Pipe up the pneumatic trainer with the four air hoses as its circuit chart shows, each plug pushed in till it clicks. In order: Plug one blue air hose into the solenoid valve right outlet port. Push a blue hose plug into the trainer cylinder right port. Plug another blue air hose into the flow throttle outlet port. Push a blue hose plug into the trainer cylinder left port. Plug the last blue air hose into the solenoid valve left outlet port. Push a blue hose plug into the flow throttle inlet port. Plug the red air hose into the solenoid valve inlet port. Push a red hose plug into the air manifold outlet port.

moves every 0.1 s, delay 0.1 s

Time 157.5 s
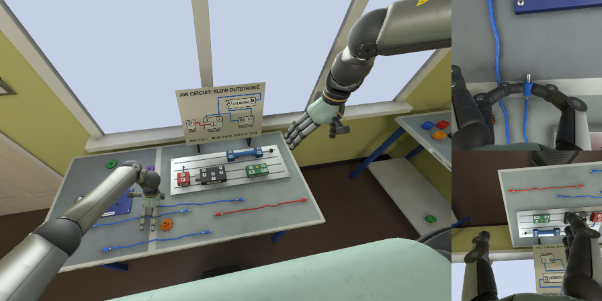C551 R568607350500600500401500483126t500425645i523574647m500574647r477574647e608500295 L412710333472596492498508600009t500515628i523398629m500489630r477397629e403612277

L500499498497502515500
L501498499497502515500
L500499499497501515500
L500499499499501509500
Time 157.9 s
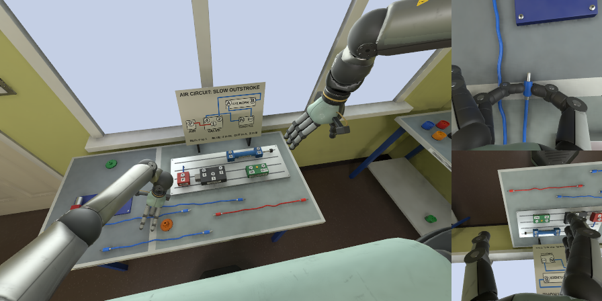C551 R568607350500600500401500483126t500425645i523574647m500574647r477574647e608500295 L412709333452587488498512599008t500515628i523398629m500489630r477397629e415612284

hold
hold
L499499498500500500500
L499499499500500499500
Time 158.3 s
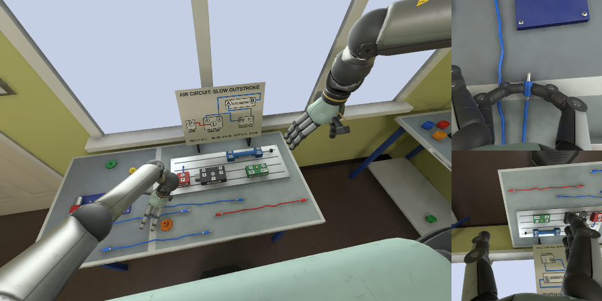C551 R568607350500600500401500483126t500425645i523574647m500574647r477574647e608500295 L412709333447584489498512599008t500515628i523398629m500489630r477397629e416612284

L500499499501499494500
L500500498502498488500
L499500498503498486500
L498500499503499485500
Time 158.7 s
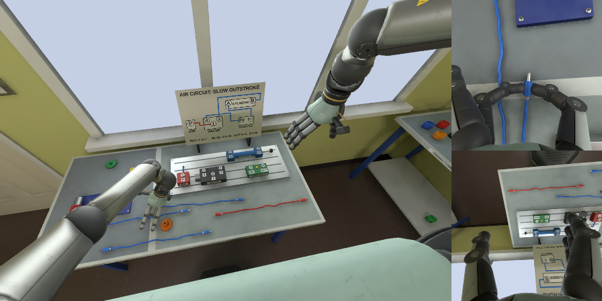C551 R568607350500600500401500483126t500425645i523574647m500574647r477574647e607500294 L412709333457590489497511599008t500515628i523398629m500490630r477397629e408612281

L499500499503499485500
L499500499503499485500
L499500499503499486500
L499501499503499487500
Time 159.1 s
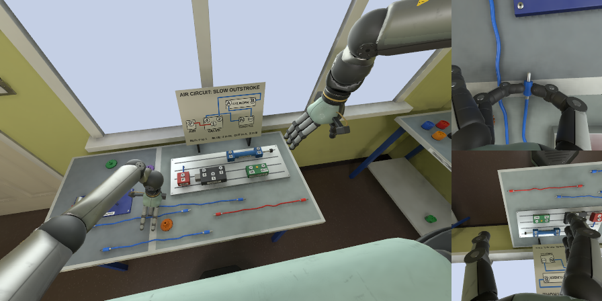C551 R568607350500600500401500483126t500425645i523574647m500574647r477574647e608500295 L412710333477597493498507600008t500515628i523398629m500489630r477397629e399611275

L500501499503499488500
L500501499503500489500
L500502499502500490500
L500502499501500491500
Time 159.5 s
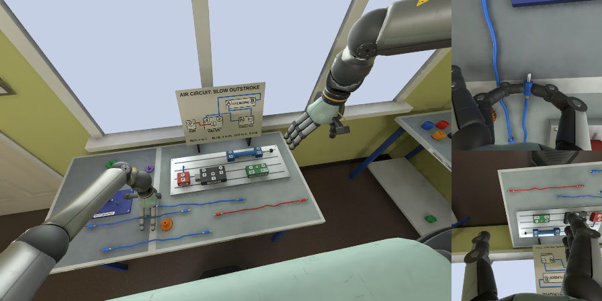C551 R568607350500600500401500483126t500425645i523574647m500574647r477574647e608500295 L413710334494600496498503600008t500515628i523398629m500490629r477397629e393611270

L500502499
hold
hold
Lm500504499
Lt500499500m500501500
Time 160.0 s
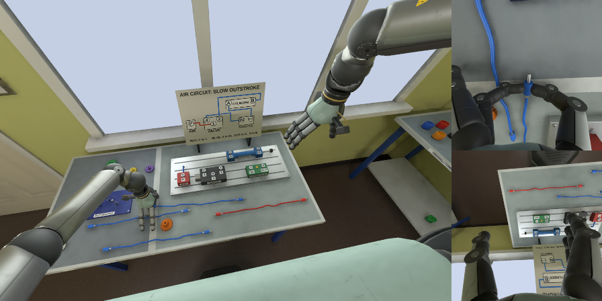C551 R568607350500600500401500483126t500425645i523574647m500574647r477574647e607500295 L413710334500600497498503600008t500515627i523398629m500489629r477397629e392611270

Lt500501500m500499500
hold
Lt500502500m500499500
Lm500499500
Lt500503500m500498500
Lt500503500m500498500
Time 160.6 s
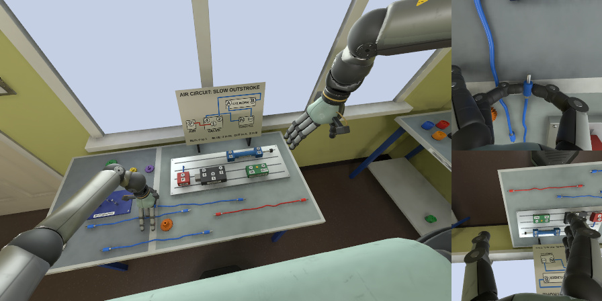C551 R568607350500600500401500483126t500425645i523574647m500574647r477574647e608500295 L413711334500600497498503600012t500517627i523398629m500487629r477397629e393611269

hold
Lt500501500m500498500
hold
Lt500499501m500498501
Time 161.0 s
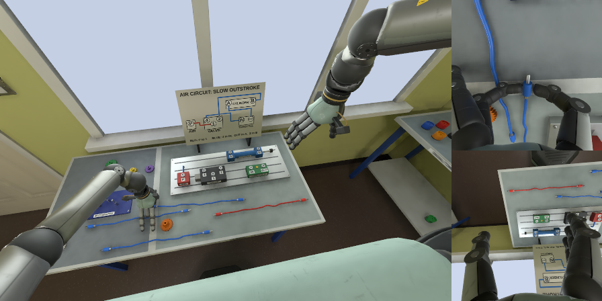C551 R568607350500600500401500483126t500425645i523574647m500574647r477574647e608500295 L413711333500600497498503600016t500519627i523398629m500485629r477397629e393611269

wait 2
Lt500497501m500502501
Lt500499501m500502500
Lt500493498i500504503m500511495r500503502
Lt500487494i500506505m500519488r500506505
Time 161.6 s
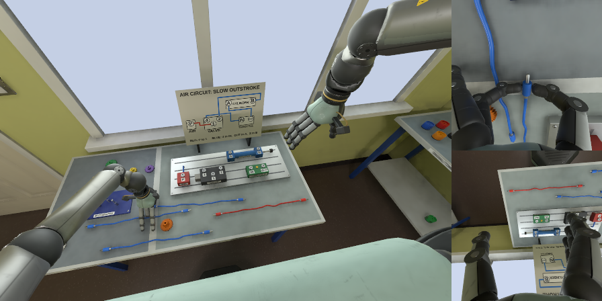C551 R568607350500600500401500483126t500425645i523574647m500574647r477574647e608500295 L413711334500600497498503600012t500516628i523399630m500487629r477398630e393611269

Lt500486492i500506505m500520487r500506505
Lt500489494i500506505m500515491r500506505
Lt500490495i500506505m500514493r500506505
Lt500492496i500506505m500512494r500506505
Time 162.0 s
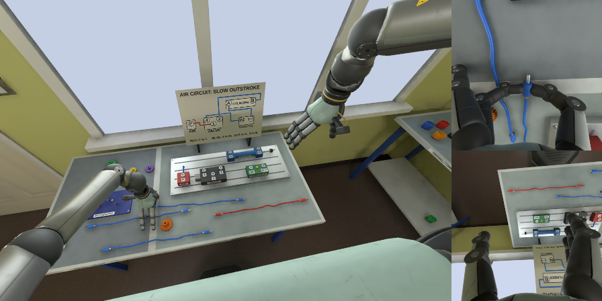C551 R568607350500600500401500483126t500425645i523574647m500574647r477574647e608500295 L413711333500600496498504600007t500514628i523404635m500489628r477403634e393611270

Lt500493497i500507505m500510495r500506505
Lt500495498m500508497r500507505
Lt500497498i500506504m500505497
Lt500498499i500506504m500504498
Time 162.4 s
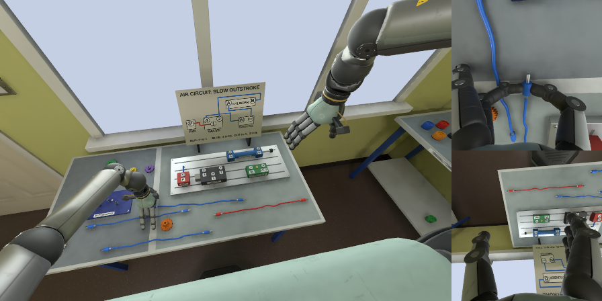C551 R568607350500600500401500483126t500425645i523574647m500574647r477574647e608500295 L413710333500600496498504600008t500514628i523407637m500488630r477406637e393611270

Lt500499499i500506504m500502499r500504503
Li500504503m500502499r500502502
Li500503502r500501501
Li500489491r500489491
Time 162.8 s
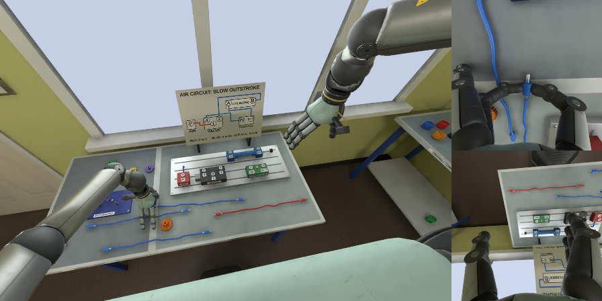C551 R568607350500600500401500483126t500425645i523574647m500574647r477574647e608500295 L413710334500600495498505600010t500515628i523407637m500487630r477407637e393611270

Lt500499500i500487489r500488489
Li500486487r500488489
Li500494494r500494494
Li500499500r500498498
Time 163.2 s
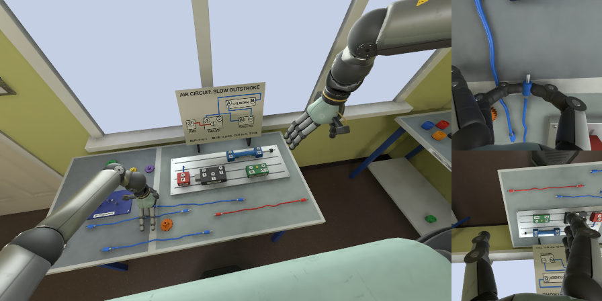C551 R568607350500600500401500483126t500425645i523574647m500574647r477574647e608500295 L413711334500600496498504600010t500515628i523395626m500487630r477396628e393611270

Li500502502r500501501
hold
hold
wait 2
L500498498
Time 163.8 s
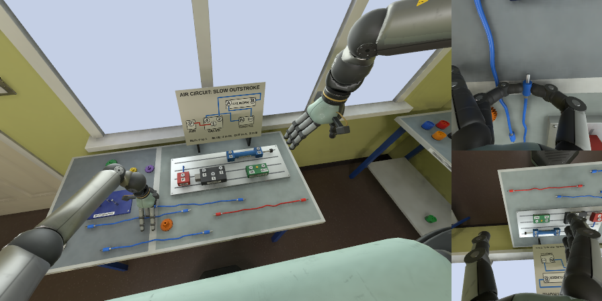C551 R568607350500600500401500483126t500425645i523574647m500574647r477574647e608500295 L413711334500600497498503600010t500515628i523396628m500487630r477398630e393611270

L500495498
L500491499
L501488500
L501488499
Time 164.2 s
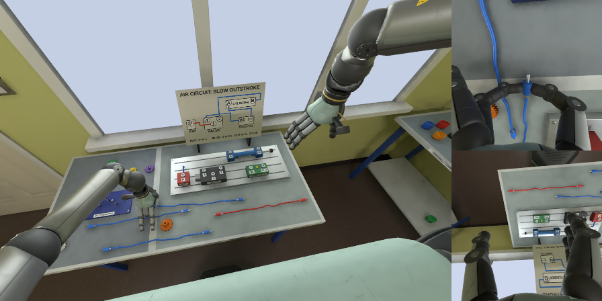C551 R568607350500600500401500483126t500425645i523574647m500574647r477574647e608500295 L413707333500600497498503600010t500515629i523396628m500487630r477398630e392610269

L501488499
L501487499
L501487500
L501488500
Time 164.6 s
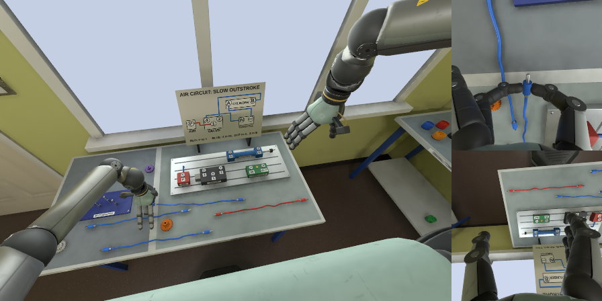C551 R568607350500600500401500483126t500425645i523574647m500574647r477574647e608500295 L414702334500600497498503600010t500515629i523396628m500487630r477398630e390609269

L501488499
L501488499
L501488499e495494504
L501490499
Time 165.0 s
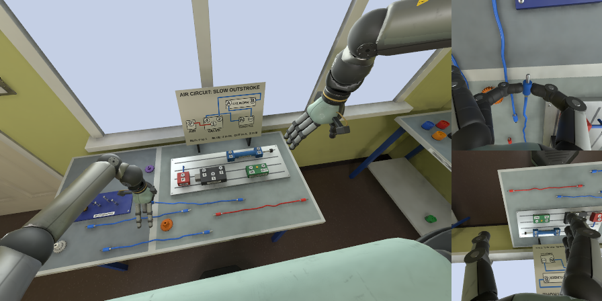C551 R568607350500600500401500483126t500425645i523574647m500574647r477574647e608500295 L414697334500600497498503600010t500515629i523396628m500487630r477398630e388607270

L500493499e496493504
Lr500499499
L500498499
hold
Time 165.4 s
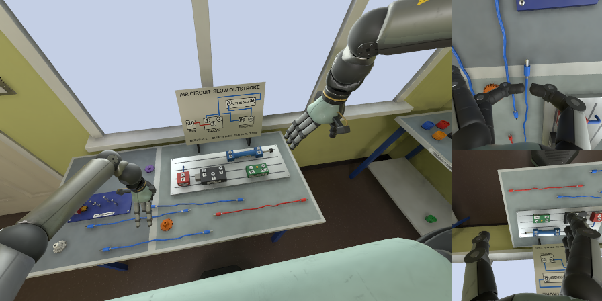C551 R568607350500600500401500483126t500425645i523574647m500574647r477574647e608500295 L414696334500600497498503600007t500514628i523396628m500490629r477398630e387606270

Lr500498498
hold
L500500499t500502501i500501501m500496502r500499499
L500503499t500506501m500493502
L499506499500499500500m500492501e500498503
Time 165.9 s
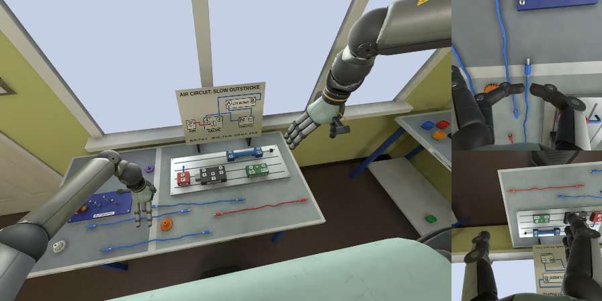C551 R568607350500600500401500483126t500425645i523574647m500574647r477574647e608500295 L414696334500600497498503600009t500515629i523397629m500488630r477398630e388606271

L498510498
L498511499500499500500e501498504
L499513498500499500500
L498513499500498500500t500501500
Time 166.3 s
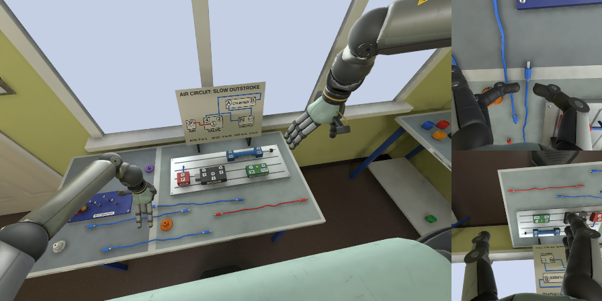C551 R568606350500600500401500483126t500425645i523574647m500574647r477574647e608500295 L414700334500600497497503600020t500519629i523397629m500481630r477399630e388605272

L499513498
L498513498500499500500
L498513498500499500500
L499512498
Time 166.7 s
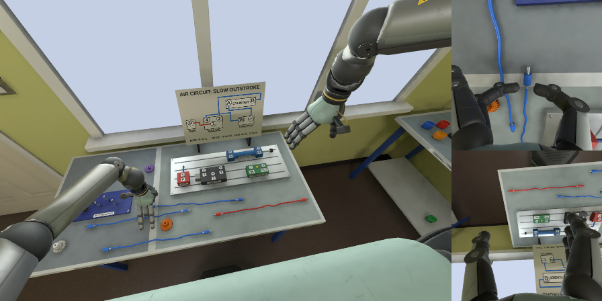C551 R568606350500600500401500483126t500425645i523574647m500574647r477574647e608500295 L413706333500600496495504600021t500520629i523397629m500481630r477399630e390607272

L499509499500499500500
L499506499
L499503499
hold
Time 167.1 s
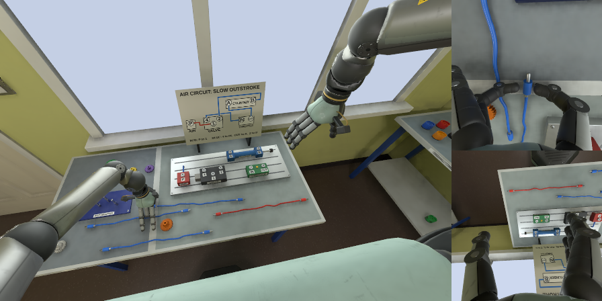C551 R568606350500600500401500483126t500425645i523574647m500574647r477574647e608500295 L412710333500600496494504600021t500520629i523397629m500481630r477399630e391607272

hold
L500501498501500500500
L500501498502500500500
L500501498502500500500t500501501
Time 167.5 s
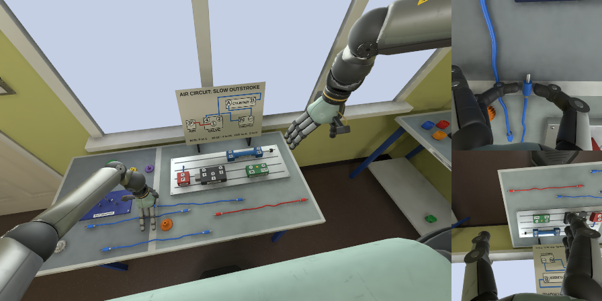C551 R568606350500600500401500483126t500425645i523574647m500574647r477574647e608500295 L412710333500600497494503600021t500520628i523397629m500481630r477399630e390608271

hold
hold
hold
Lt500497501m500503501
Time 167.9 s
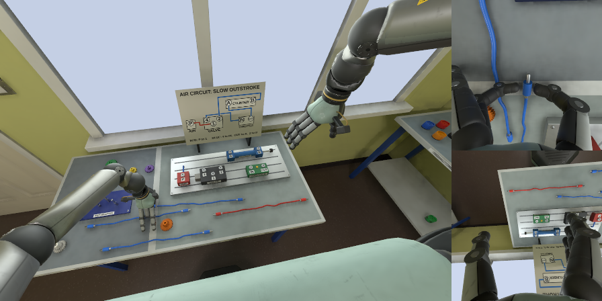C551 R568606350500600500401500483126t500425645i523574647m500574647r477574647e608500295 L412710334500600498493502600021t500520628i523397629m500481630r477399630e389608271

Lt500496501m500505501
Lm500505500
Lt500496500m500505500
L500500498
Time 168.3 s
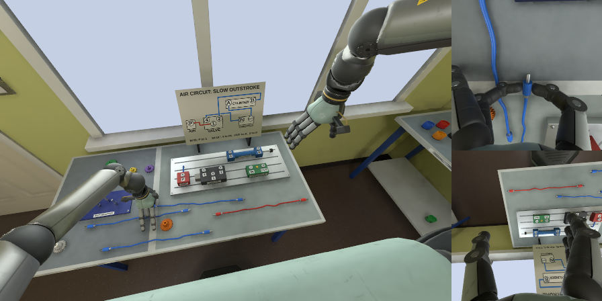C551 R568606350500600500401500483126t500425645i523574647m500574647r477574647e608500295 L412710334500600498493502600012t500516629i523397629m500486631r477399630e389608271

L500498498t500496497i500502501m500509495r500501500
L500495499t500491494i500504504m500518489r500503503
L500492499t500489492i500506505m500520486r500506505
L500492499t500491494i500506505m500516490r500506505
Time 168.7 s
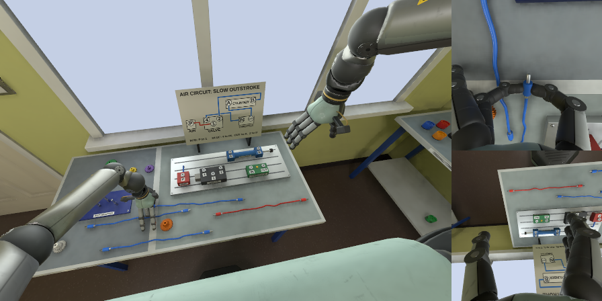C551 R568606350500600500401500483126t500425645i523574647m500574647r477574647e608500294 L413709333500600498494502600008t500514627i523401632m500489629r477403634e389607270

Lt500491496i500506505m500515492r500507505
Lt500493497i500506505m500513493
Lt500494497i500507505m500511494r500504503
Lt500495498i500505503m500509496
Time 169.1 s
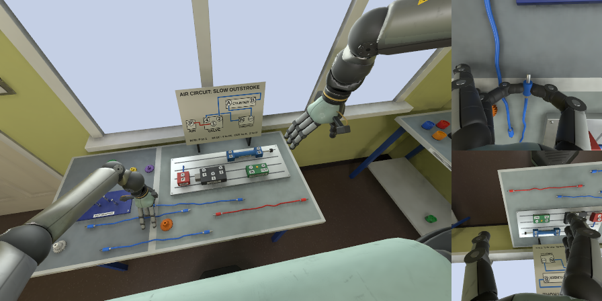C551 R568606350500600500401500483126t500425645i523574647m500574647r477574647e608500295 L413708333500600498494502600008t500514628i523408638m500489630r477412641e389607270

Lt500496498i500503502m500507496
Lt500497499i500503502m500506497
Li500504502m500505497
Lt500498499i500502501m500505498
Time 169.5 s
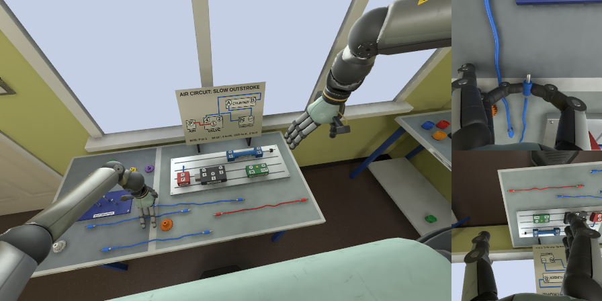C551 R568606350500600500401500483126t500425645i523574647m500574647r477574647e608500295 L413708333500600498494502600009t500515628i523413641m500488630r477411640e389607270

Li500501500m500504498r500499499
Li500501500r500498499
Lt500498499
Li500502501r500496497
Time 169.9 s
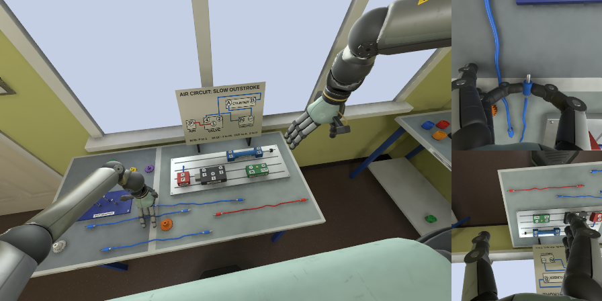C551 R568606350500600500401500483126t500425645i523574647m500574647r477574647e608500295 L413708333500600498494502600009t500515628i523415642m500488631r477411640e389607270

L500497499
L500495499i500501500r500499499
L500494500r500502501
L501494500
